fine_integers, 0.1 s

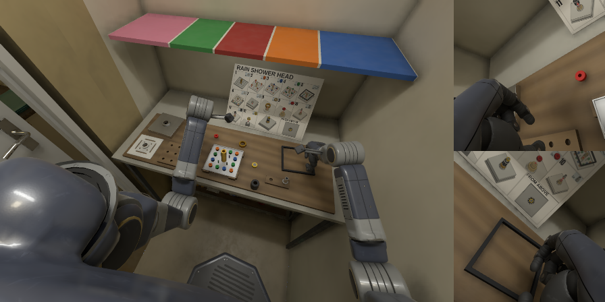R 580 -113 110, -1 0 -100, 98 21 -1, 16, tips 17 24 106, 17 66 107, 6 44 73, -10 40 65, -21 39 59. L 525 339 149, -14 20 -97, -89 -45 4, 13, tips 16 -27 124, 15 -67 126, 6 -43 74, -10 -40 66, -21 -39 60. Camera 103 29 689, 56 24 -80, 39 -92 0
58039,-11250,10993,-19722,-24389,71,1638,1660,2362,10633,1743,6634,10683,594,4366,7345,-978,4022,6548,-2108,3931,5935,52507,33928,14937,-25731,15868,3530,1261,1554,-2738,12406,1545,-6660,12559,611,-4338,7418,-985,-4001,6618,-2139,-3882,5970

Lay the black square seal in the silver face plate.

58379,-11234,9725,-19637,-24502,-36,1264,1760,2762,10633,1744,6584,10782,591,4370,7381,-982,4006,6680,-2065,3929,5983,51248,36771,14946,-24863,17718,2888,1256,1563,-2717,12405,1541,-6649,12516,651,-4351,7465,-984,-4002,6627,-2116,-3889,5923
